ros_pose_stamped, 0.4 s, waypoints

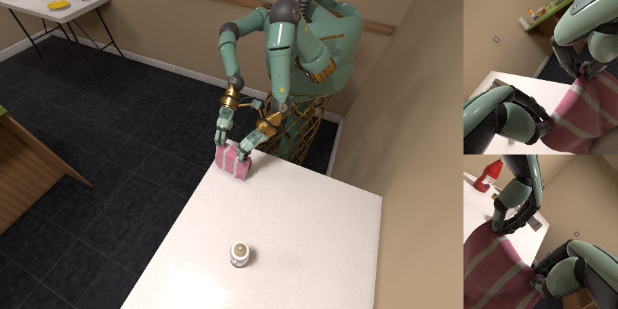R 419 238 137, 22 26 -94, 63 69 34, 0, tips 13 36 103, 18 47 105, 3 48 104. L 367 319 137, 6 -2 -100, -93 -38 -5, 0, tips 14 -37 102, 17 -48 105, 4 -47 103. Camera 539 676 714, -19 -54 -82, -94 33 0
right_pose: {position: {x: 0.4189, y: 0.2376, z: 0.1374}, orientation: {x: 0.355, y: 0.919, z: 0.164, w: 0.056}}
right_gripper: {position: 0.0000}
right_thumb: {thumb_x: 0.0132, thumb_y: 0.0361, thumb_z: 0.1027}
right_index: {index_x: 0.0176, index_y: 0.0474, index_z: 0.1052}
right_middle: {middle_x: 0.0035, middle_y: 0.0478, middle_z: 0.1036}
left_pose: {position: {x: 0.3671, y: 0.3188, z: 0.1373}, orientation: {x: -0.829, y: 0.559, z: -0.031, w: 0.009}}
left_gripper: {position: 0.0000}
left_thumb: {thumb_x: 0.0135, thumb_y: -0.0372, thumb_z: 0.1024}
left_index: {index_x: 0.0175, index_y: -0.0483, index_z: 0.1046}
left_middle: {middle_x: 0.0036, middle_y: -0.0473, middle_z: 0.1033}

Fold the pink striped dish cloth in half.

right_pose: {position: {x: 0.4031, y: 0.2274, z: 0.1264}, orientation: {x: 0.383, y: 0.916, z: 0.117, w: 0.027}}
right_thumb: {thumb_x: 0.0150, thumb_y: 0.0507, thumb_z: 0.0960}
right_index: {index_x: 0.0168, index_y: 0.0347, index_z: 0.0999}
right_middle: {middle_x: 0.0036, middle_y: 0.0444, middle_z: 0.1020}
left_pose: {position: {x: 0.3547, y: 0.3103, z: 0.1260}, orientation: {x: -0.816, y: 0.578, z: -0.018, w: -0.024}}
left_thumb: {thumb_x: 0.0146, thumb_y: -0.0496, thumb_z: 0.0970}
left_index: {index_x: 0.0167, index_y: -0.0368, index_z: 0.1000}
left_middle: {middle_x: 0.0038, middle_y: -0.0446, middle_z: 0.1021}
